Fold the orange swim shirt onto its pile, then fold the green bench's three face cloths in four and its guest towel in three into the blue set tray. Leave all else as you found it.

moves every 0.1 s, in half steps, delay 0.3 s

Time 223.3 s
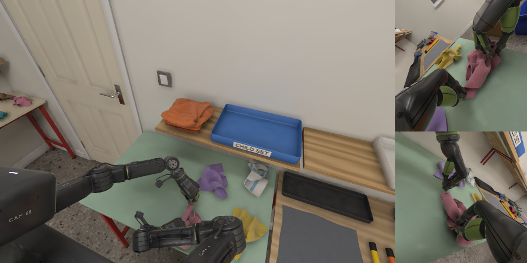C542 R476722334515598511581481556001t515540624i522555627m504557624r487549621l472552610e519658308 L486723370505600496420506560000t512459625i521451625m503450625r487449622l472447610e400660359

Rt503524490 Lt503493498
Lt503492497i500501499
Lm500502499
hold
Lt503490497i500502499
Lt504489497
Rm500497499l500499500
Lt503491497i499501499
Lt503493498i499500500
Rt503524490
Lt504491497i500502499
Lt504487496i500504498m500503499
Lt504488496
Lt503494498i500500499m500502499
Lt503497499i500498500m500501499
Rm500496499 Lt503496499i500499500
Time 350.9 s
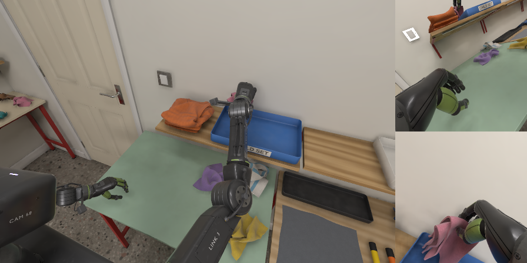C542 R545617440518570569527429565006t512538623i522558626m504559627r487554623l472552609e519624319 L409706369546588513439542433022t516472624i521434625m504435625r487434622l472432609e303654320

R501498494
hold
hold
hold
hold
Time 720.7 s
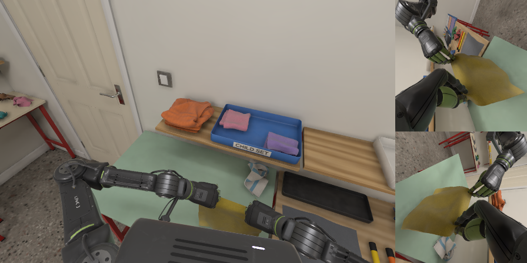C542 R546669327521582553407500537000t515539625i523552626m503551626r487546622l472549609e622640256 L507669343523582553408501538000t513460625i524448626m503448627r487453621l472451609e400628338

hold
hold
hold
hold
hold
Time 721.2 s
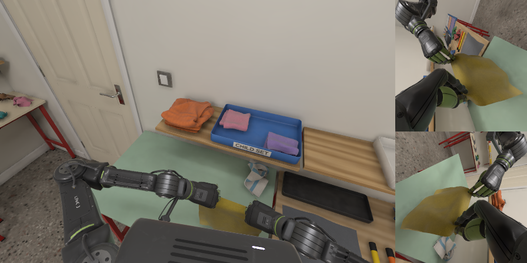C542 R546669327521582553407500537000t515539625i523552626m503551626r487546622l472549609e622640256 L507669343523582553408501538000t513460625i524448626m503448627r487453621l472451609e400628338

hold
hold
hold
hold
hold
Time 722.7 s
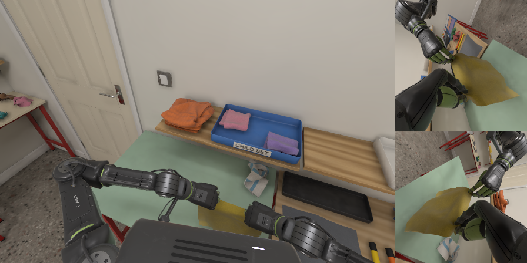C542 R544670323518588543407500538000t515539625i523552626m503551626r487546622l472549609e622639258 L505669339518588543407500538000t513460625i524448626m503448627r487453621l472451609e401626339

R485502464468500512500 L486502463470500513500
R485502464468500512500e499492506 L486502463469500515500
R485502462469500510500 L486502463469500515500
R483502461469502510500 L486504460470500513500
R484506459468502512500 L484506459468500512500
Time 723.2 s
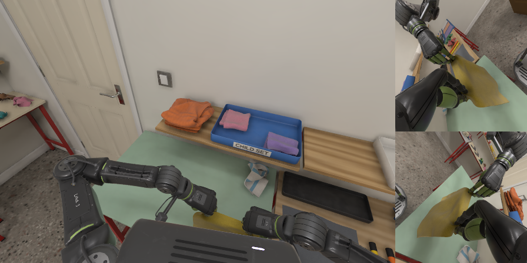C542 R540670314508598520407500538000t515539625i523552626m503551626r487546622l472549609e622637259 L502670330508597521407500537000t513460625i524448626m503448627r487453621l472451609e402624340

R484506459470500513500 L484506459469500510500
R484506459471500511500 L485508457471500511500
R484508459471500511500 L484510459473500512500
R486514463475500509500 L486514463475500511500
R491530475488500505500 L491530475488500505500
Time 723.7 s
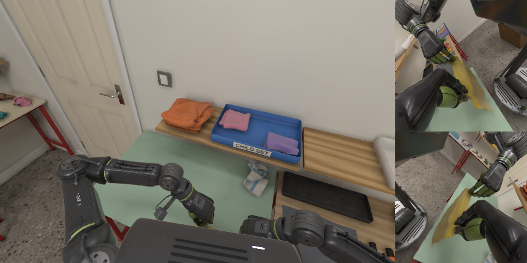C542 R536672303497600492408500538000t515539625i523552626m503551626r487546622l472549609e622639259 L497672318497600493407500538000t513460625i524448626m503448627r487453621l472451609e403626341

R494544485502500501500 L494546485501500498500
R498550492508500498500 L495550493508500498500
R501546498512500495500 L498546499511500497500
R509532517517500494500 L506530517517500494500e503504499
R515514536521500491500 L514514537523500492500e503498502
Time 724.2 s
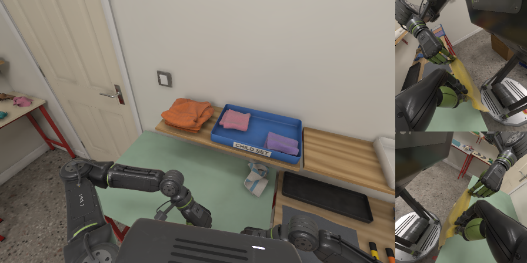C542 R533681296493598481408500538000t515539625i523552626m503551626r487546622l472549609e621644256 L494682311492598482407499538000t513460625i524448626m503448627r487453621l472451609e402631340

R519508545524500490500 L518506546524500490500e503498502
R519506545526500490500 L518508546525500489500e500500500
R520508543526500490500 L517508544526500490500
R518508542524500490500 L515508543525500491500
R518510542524500490500 L515510543525500491500
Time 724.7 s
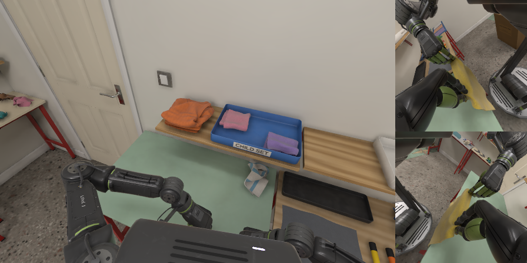C542 R537687305501600500408500538000t515539625i523552626m503551626r487546622l472549609e621646256 L498687321500600501407500537000t513460625i524448626m503448627r487453621l472451609e403631340

R519512545525500491500 L517512544525500491500
R519512545525500491500 L517512544524500490500
R517512544524500490500 L516512545524500490500
R516514541524500490500 L514516545524500490500
R518518542524500490500 L515518543523500492500
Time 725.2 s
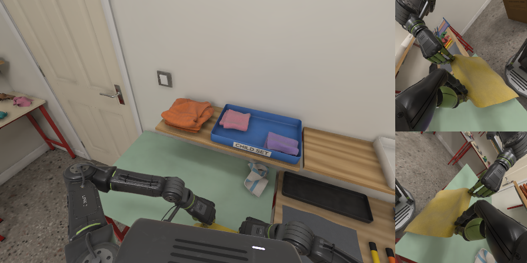C542 R542690319509597523408500538000t515539625i523552626m503551626r487546622l472549609e620647255 L504690334509597523407499537000t513460625i524448626m503448627r487453621l472451609e404633340

R518522542521500491500e497510501 L516522541522500494500
R517524539518500492500e495512502 L516524541520500493500
R517526539518500492500e493516501 L514526540518500492500
R517528539517500494500e493516501 L513526542518500492500
R515530538515500494500 L513530539515500494500
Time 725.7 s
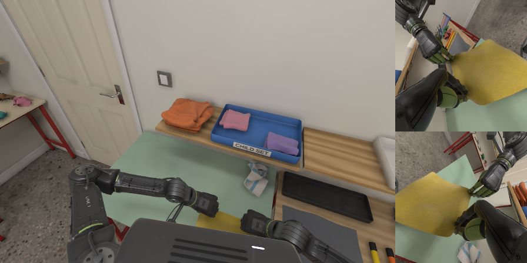C542 R547696331518589541407501538000t515539625i523552626m503551627r487546622l472549609e619651256 L509696347516589542407499538000t513460625i524448626m503448627r487453621l472451609e405638340

R516530537511500497500 L513530539511500497500
R514530533508500498500 L512530536508500498500
R513528530 L511528529
R511522522503502499500 L508522523503498499500
R506514515503502499500 L505514516503498499500
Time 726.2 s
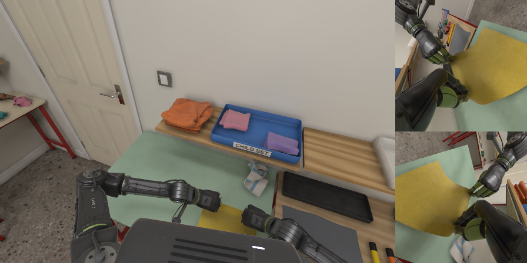C542 R552703341521584551407501538000t515539625i523552626m503551627r487546622l472549609e617655257 L513703357521583551407499538000t513460625i524448626m503448627r487453621l472451609e409643341

R503506506 L501506507
hold
hold
R499498490 L497498494
R495500484 L494500485
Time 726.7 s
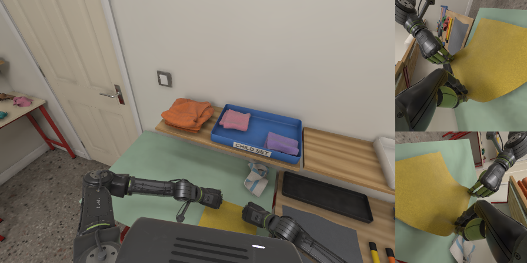C542 R554708346522582553408501538000t515539625i523552626m503551627r487546622l472549609e616656258 L515708362521582553407500537000t513460625i524448626m503448627r487453621l472451609e411645341

R491500475 L490500476
R490500469 L490500469
R486502463502498501500 L489500462501502498500
R486504460 L487504461
R486508460503500499500 L487510461503500499500
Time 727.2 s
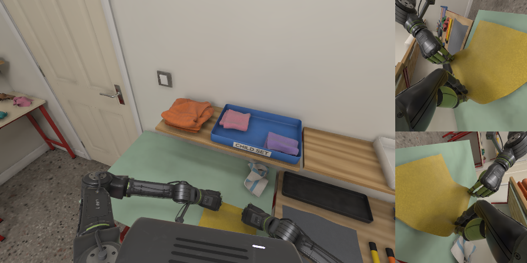C542 R552708342522582552408501538000t515539625i523552626m503551627r487546622l472549609e616658255 L513708358521582553407500537000t513460625i524448626m503448627r487453621l472451609e409647340

R486514463506502497500 L487514461505500498500
R486518463506500497500 L486518463508500498500
R486518463505500498500 L485520464
R485520464 L485522464503500499500
R486524467 L486522467
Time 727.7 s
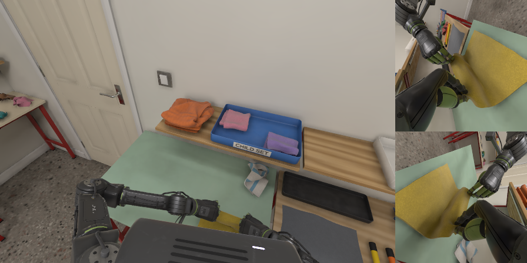C542 R548711332523580556407500538000t515539625i523552626m503551627r487546622l472549609e616662248 L510711348523580556408500538000t513460625i524448626m503448627r487453621l472451609e404652334

R488524468501500498500 L486524467
R489524466 L486524467
R487522465 L487522465e491514483
R487520465 L487520465e491512483
R489516466 L486518467e492512482
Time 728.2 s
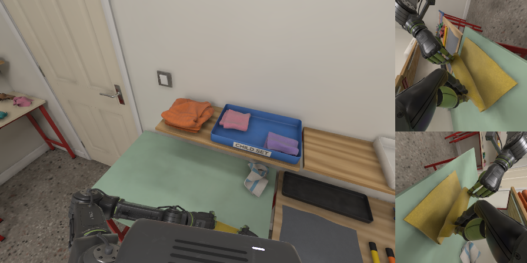C542 R544718323523579557407500538000t515539625i523552626m503551627r487546622l472549609e613667241 L506718339523579557407500538000t513460625i524448626m503448627r487453621l472451609e401658329

R490514469 L487514470
R490512476 L490512476
R493508484 L494508483
R496502491
L497500496
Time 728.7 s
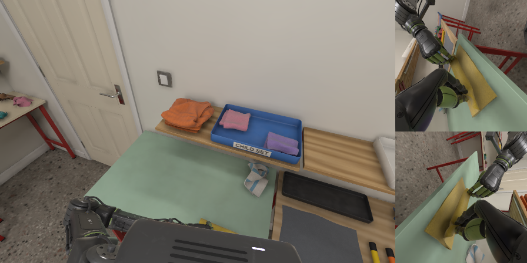C542 R541723315524579557407500538000t515539625i523552626m503551627r487546622l472549609e611670235 L503722331523579557408500538000t513460625i524448626m503448627r487453621l472451609e398661324

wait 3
L500498500
R501500498
R503500499
hold
hold
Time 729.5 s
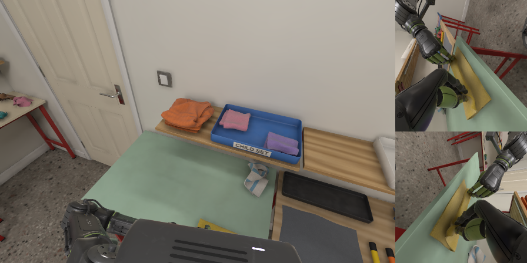C542 R541723314523579557407500538000t515539625i523552626m503551627r487546622l472549609e611671234 L503723330523579557408500538000t513460625i524448626m503448627r487453621l472451609e398661323

hold
Rt502520492i497488495m501495496r500502500l500502500 Lt504479491i496514494m501508495r500498501l500498500
Rt501507496i498499498m501504498r500507500l499508501 Lt503493496i497502499m501498498r500491501l499492501
Rt500492499i499511500m501513499r499517500l499519501 Lt502509499i498488500m501490498r499484501l500482501
Rt500486500i499515500r500519500l500521500 Lt502514500i499485500m501486499r500483500l500482500
Rt500484501i498515499m500514500l501513499 Lt502516501i499484499m500487499l501490499
Rt500491501i499508499m500507500r501507500 Lt501509500i500492499r501493499l501494499
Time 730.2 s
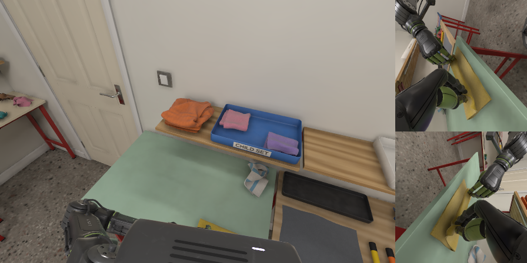C542 R541723314524579557407500538007t515537623i522558626m504559625r487558622l471562610e611671234 L502723330523579557407500538007t514463624i521442626m504442625r487441622l471438610e398661323

Rt500497500r500503500 Lt500503500i500498499m500497500
Lr500498500
Rt500501500i500499500 Lt500499500
Lt500499500
R498496495 L498496495
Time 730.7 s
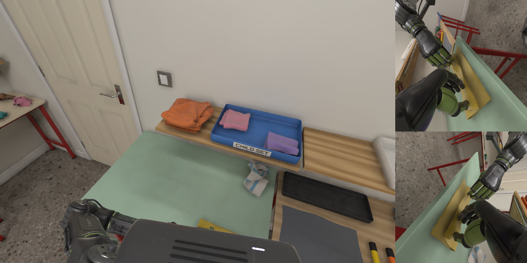C542 R541723314524579557407500538029t515525624i521569625m504569625r487569622l472571609e611671234 L502723330523579557407500538029t515475624i521431625m504431625r487431622l473429609e398661323

R496492491 L496492491
R498484487496500503500 L492486489499500502500
R499478486493500505500 L489480487494500503500
R501472487488500505500 L491474488486500504500
R504470489483500506500 L490470492483498506500
R505470491477500508500 L490468497479500509500
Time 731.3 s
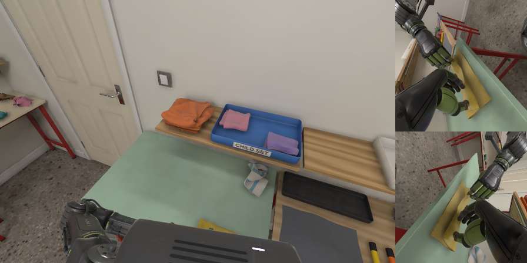C542 R540720311522581554407499538028t515525624i521568625m504569625r487569622l472571609e613669234 L501720327522581554408500538029t515475624i521431625m504431625r487431622l473429609e397660324

R505470491476500510500 L490468497476500510500
R503472490480500507500 L490472497480500507500
R503478490485500506500 L490478497485500506500
R501484494488500505500 L495484497489500503500
L497492496495500502500
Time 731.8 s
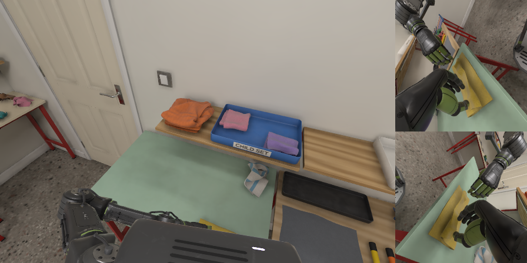C542 R541713309516591539408500538028t515525624i521568625m504569625r487569622l472571609e617661239 L498713326516590540407500538029t515475624i521431625m504431625r487431622l473429609e396650329

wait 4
R499498497
L501498498
hold
L501498498
hold
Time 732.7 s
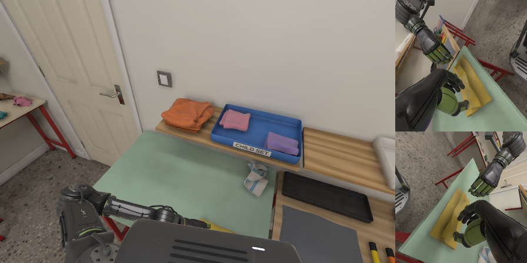C542 R541711308514593534408500538028t515525624i521568625m504569625r487569622l472571609e618660240 L497712326514592535407500538029t515475624i521431625m504431625r487431622l473429609e396648330

hold
R502500505497500501500t500494500i500506500m500506500r500506500l501506500 L504500505496500503500t500506500i500494500m500494500r500494500l500494500
R504504514495500502500t500492500i500508500m500508500r500508500l501508500 L509502512494500503500t500508500i500492500m500492500r500492500l500492500
R507506524491500504500 L513504521489500503500
R510506531487500507500l500503500 L517508528485500506500
R510508535483500506500 L520508534483500506500
R510510540483500506500 L522508535482500508500
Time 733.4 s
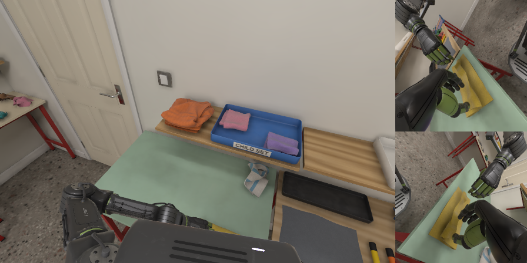C542 R542713311513594531408500538041t515519625i521575625m504576625r487576622l473578609e618659243 L499712328513594531407500538042t515481624i521424625m504424625r487424622l472422609e399648332

R511508543483500506500 L523508536482500508500e541486534
R512510541482500508500e494488544 L522510535480500507500
R512514536482500508500 L520514534481500505500
R511518534483500506500 L518518533483500506500
R510524531485500506500 L516524529484498507500
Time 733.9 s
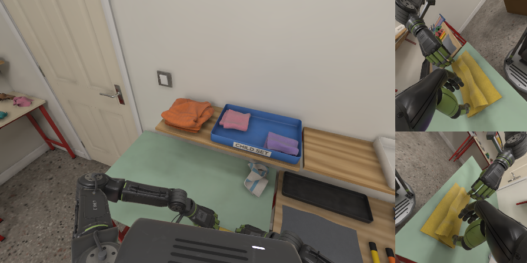C542 R545716321506599514408500538043t515518624i521576625m504577625r487577622l473579609e617657254 L505716337505599514408500538044t515482624i521423625m504423625r487423622l472422609e409645341

R509526528485500506500 L511528525485498506500
R506532515491500504500 L505532512489500503500
R500534500 L498534499
R494524478500500500500 L493522480
R486510463 L486510463
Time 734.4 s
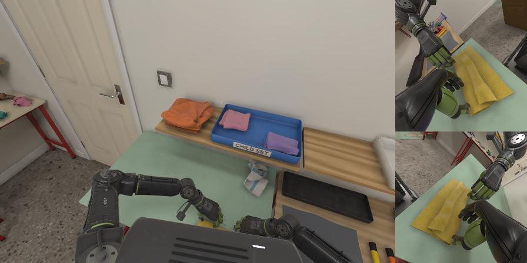C542 R548724328500600500407500538043t515518624i521576625m504577625r487577622l473579609e613659262 L508724344500600499407500538044t515482624i521423625m504423625r487423622l472422609e418649344

R485502457 L482502458
R485500457 L482500458
R482500458 L484498459
R484498459 L485498457e484492496
R484498459 L485498457
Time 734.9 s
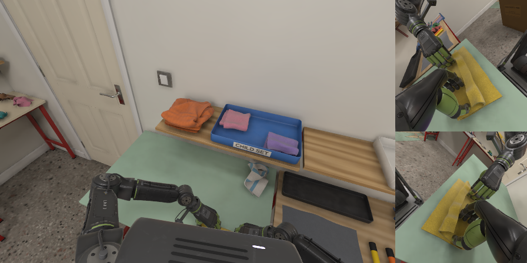C542 R544727319500600501407500538043t515518624i521576625m504577625r487577622l473579609e614661257 L505727335500600500407500538044t515482624i521423625m504423625r487423622l472422609e414650341

R484496459 L484496459
R485490464 L485490464
R489482471 L490482474
R494474483 L494474483
R498468492 L498468492
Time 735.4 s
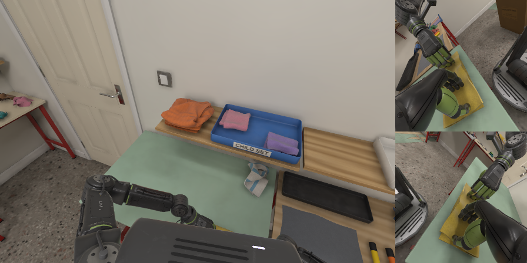C542 R540725309500600501407500538043t515518624i521576625m504577625r487577622l473579609e615661251 L500725325500600500407500538044t515482624i521423625m504423625r487423622l472422609e410649339

R499470497 L499470497
R499478497 L499478497
R499488497 L499488497
hold
hold
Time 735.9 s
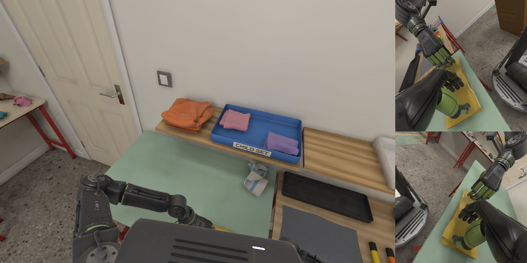C542 R539719307500600501407500538043t515518624i521576625m504577625r487577622l473579609e617659250 L500719323500600500407500538044t515482624i521423625m504423625r487423622l472422609e407647339

hold
R508490502500502500500t500506500i500496500m500495500r500495500l500496500 L504500505t500507500i500493500m500493500r500493500l500493500
R514482503500504500500 L508502511
R522474505500506500500t500506500i500496500m500495500r500495500l500496500 L513504518t500506500
R527468508500508500500i500496500m500495500r500496500l500496500 L515506522
R531464510498510499500t500502500i500496500l500496500 L514508524l500499500
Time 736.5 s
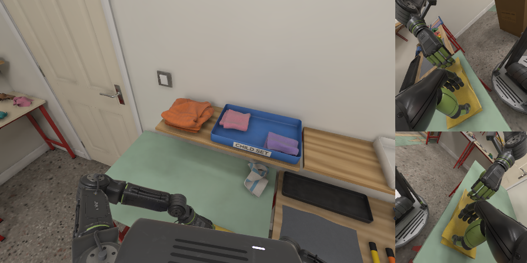C542 R540718308500600501408500539038t515520625i521574625m504574625r487574622l473577609e618657250 L500719324500600500407500538051t515486625i521420625m504420625r487419622l472417609e408647340

R530464508498510499500t500505499i500498500m500499500 L511508522
R530464508500510500500t500501500i500499500m500499500e515470490 L508510514
R529464509500508500500 L505514507
R530466508500508500500 L503516506
R529466509500508500500 L502514505
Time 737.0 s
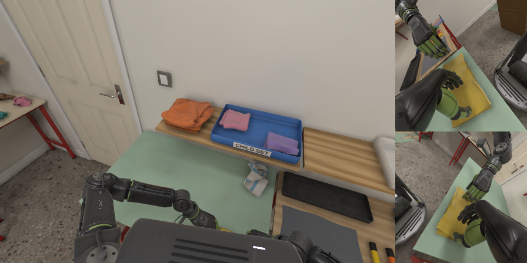C542 R549708311500600500412500547026t515527624i521569625m504569625r487569622l472571609e621651247 L504722331500600500407500538058t515490625i521417625m504417625r487416622l472414609e412648341

R524472506500508500500 L503512504
R518478505 L502510501
R509488500500502500500 L500504500
hold
R498498499
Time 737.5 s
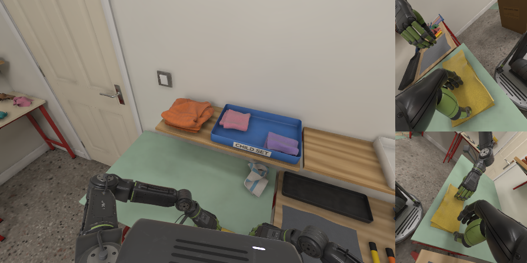C542 R556701313500600500415500553027t515526624i521568625m504568625r487569622l472571609e624646244 L505726332500600500407500538058t515490625i521417625m504417625r487416622l472414609e414650341

hold
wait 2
L498506499
L498518499
L499522497503500499500
L499516497
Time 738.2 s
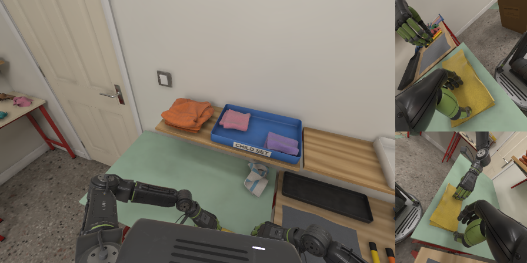C542 R556700313500600500415500553027t515526624i521568625m504568625r487569622l472571609e624645243 L505727333500600500407500538058t515490625i521417625m504417625r487416622l472414609e414650341

hold
L496510500499500502500
L497508501t500498500
Li500499501
L497508498
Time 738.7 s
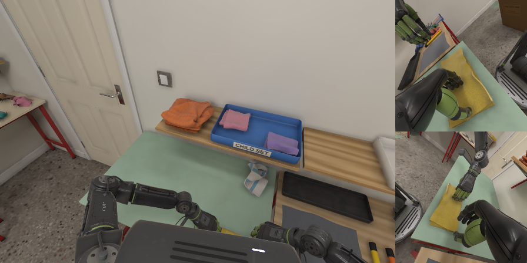C542 R556700313500600500415500553027t515526624i521568625m504568625r487569622l472571609e624645244 L505729332501600501407501538059t515491624i521417625m504417625r487416622l472414609e414652341

Lm499498501
Lt500498500
Li500498500
Lt500497500
L498508499t500494500i500504500m500505500r500505500l500505500
L498506499
Li500504500m500505500r500505500l500505500
Lt500495500i500505500m500505500r500505500l500505500
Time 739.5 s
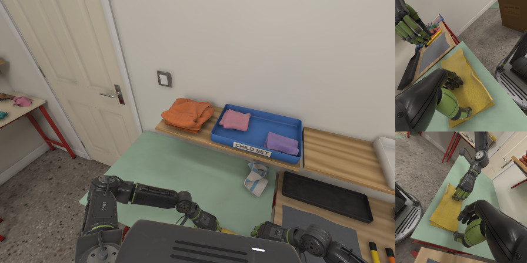C542 R556700313500600500415500553027t515526624i521568625m504568625r487569622l472571609e624645244 L505728333501600500407501538059t515490624i521417626m504417625r487416622l472414609e414652341

L494506499i500505500m500505500r500505500l500505500
Lt500495500i500505500m500505500r500505500l500505500
Li500506500m500505500r500505500l500505500
Lt500495500i500506500m500505500r500505500l500505500
L497506498t500495500i500506500m500505500r500505500l500505500
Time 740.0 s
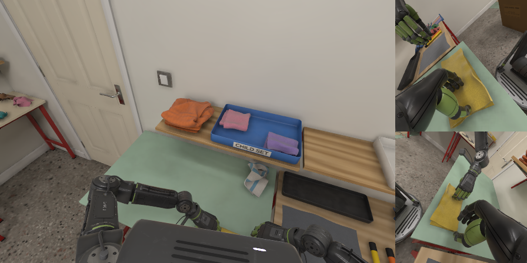C542 R556700313500600500415500553027t515526624i521568625m504568625r487569622l472571609e624645243 L506728333501600501407501538047t515485624i521423626m504424625r487425622l472424609e414652341

Lt500495500i500507500m500505500r500505500l500505500
Lt500494500i500507500m500505500r500506500l500505500
Lt500494500i500507499m500505500r500506500l500505500
Lt500494500i500508499m500505500r500506500l500505500
Lt500493499i500507499m500505500r500506500l500505500
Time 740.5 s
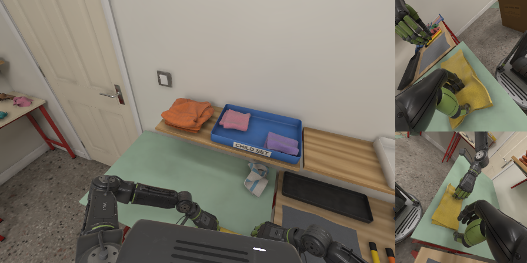C542 R556700313500600500415500553027t515526624i521568625m504568625r487569622l472571609e624645243 L506728333501600501407501538038t515482625i521429626m504430625r487432622l472431609e414652341

Lt500493499m500505500r500506500l500505500
Lt500493500i500505500m500504500r500506500l500505500
Li500505500m500504500r500506500l501505500
Lt500494500i500505500m500504500r500506500l501505500
Lt500492500i500506500m500504501r500506499l500505500
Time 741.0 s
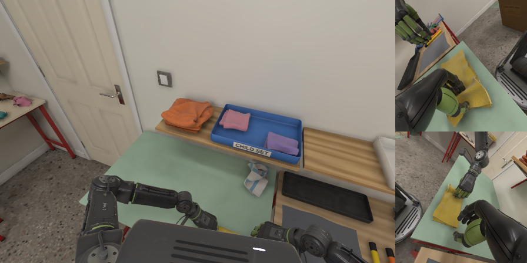C542 R556700313500600500415500553027t515526624i521568625m504568625r487569622l472571609e624645243 L506728333501600501407500538022t515475624i521438625m504438625r487442622l472440609e415652341

Lt500492500i500506500m500504501r500506499l500505500
Lt500491499i500507499m500505500r500505500l500505500
Lt500496499i500508499m500506500l500505500
Li500504499m500506500
Li500502499m500506499
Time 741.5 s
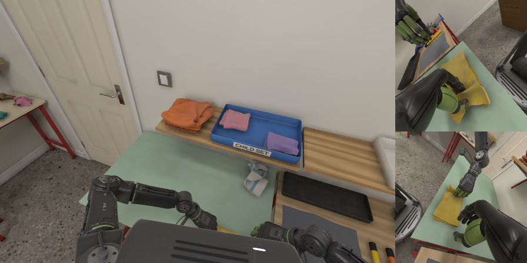C542 R556700313500600500415500553027t515526624i521568625m504568625r487569622l472571609e624645243 L506728333501600501407500538013t515471626i521443626m504443626r487450622l472447609e415651341

Lm500507499
L494506499t501488497i499506498m500503498
L494504499t502480495i499510497m501504497
Lt503473491i499514495m501506496
Lt503473491i499514495
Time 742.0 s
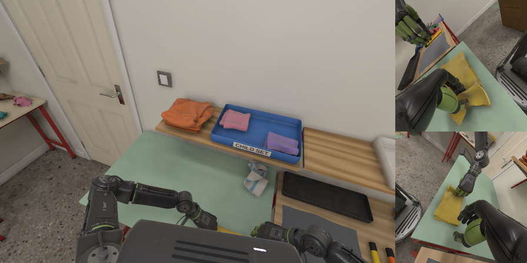C542 R556700313500600500415500553027t515526624i521568625m504568625r487569622l472571609e624645243 L506728332501600501407500538010t514471625i521445626m504448627r487453622l472451609e415651341

L497502498
Li498514495m500508497
hold
Lt503474490i498515494
L497502498t503474490m501509496
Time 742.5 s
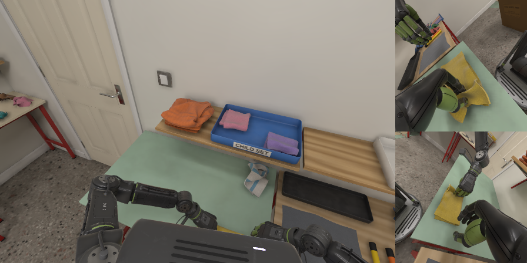C542 R556700313500600500415500553027t515526624i521568625m504568625r487569622l472571609e624645243 L506728333500600501407500538006t515468625i521448626m504447626r487452622l472451609e414651341

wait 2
L499494497
L499488497
L501482498
L504476497
L505472496
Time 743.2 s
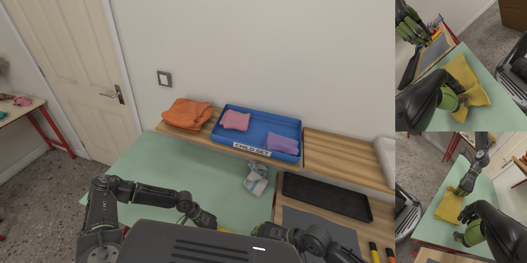C542 R556700313500600500415500553027t515526624i521568625m504568625r487569622l472571609e624645243 L506727332500600500407500538005t514467625i520448626m504448626r487452622l472451609e414651341

L505472496499500502500
L504476497
L503480499
L501488498
hold
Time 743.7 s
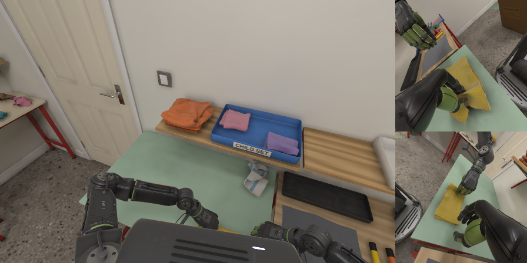C542 R556700313500600500415500553027t515526624i521568625m504568625r487569622l472571609e624645243 L507720332499600500407499538005t514467625i520448626m504448627r487452622l472451609e414649342

hold
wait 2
R504488500500502500500 L500488500
R508476502502504501500 L503478502499498497500
R514462503503506504500 L507464504499496497500
R518454505503508504500 L510454503499494497500
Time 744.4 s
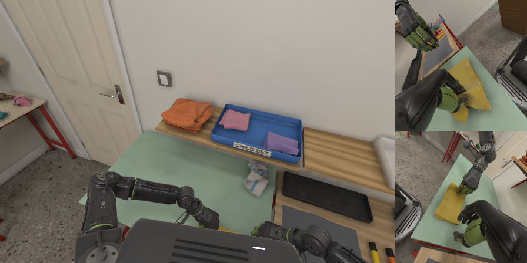C542 R557699313500600500416500554027t515526624i521568625m504568625r487569622l472571609e624645243 L507719332499600500407499538005t514467625i520448626m504448627r487452622l472451609e414648342

R523446508503510504500 L513446505499494497500
R526440507503512504500 L512442507499494497500
R526438507503512504500 L514438508499494497500
R526438510503510504500 L512440507499492497500e504472509
R523440513503510504500 L511438513500488496500
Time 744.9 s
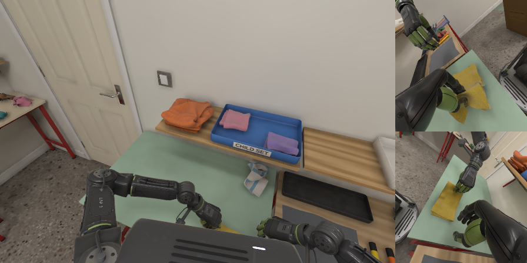C542 R562687315497600502420496560027t515526624i521568625m504568625r487569622l472571609e626640239 L510706334502600499406502533005t514467625i520448626m504447627r487452622l472451609e414644343

R521440516503512504500 L506438517498482495500
R517440519503512502500 L503438523499480493500t504474491
R515442518503512502500 L502438524499478493500
R516442520503514502500 L502436524499478493500
R517442519502514501500 L502436524499478493500
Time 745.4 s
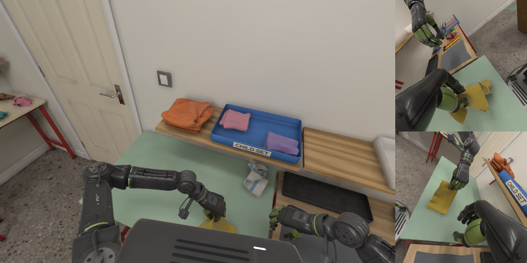C542 R568672319494600505427492567027t515526624i521568625m504568625r487569622l472571609e627634237 L513692337506600499403506523005t513467625i520448626m504447627r487452622l472451609e412637344

R517440519501512503500 L502436524499478493500i499516494m501510495
R517442519503512504500 L502438524499478493500
R516442520503512502500e500480512 L502438524500478491500e496474500
R514442519503512502500 L504436525500478491500t506473490e496474500
R514444519502512501500 L502438524501476494500e497478501
